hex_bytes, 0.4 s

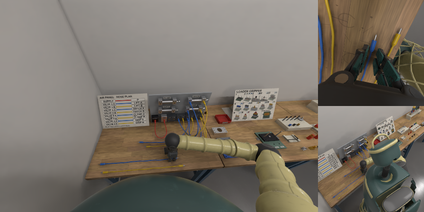R 88 777 301, 6 100 0, 10 0 -99, 24. Head 6 43. Camera 812, 0 68 73, 100 0 0

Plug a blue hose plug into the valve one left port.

7F57FD871800800800C98800800
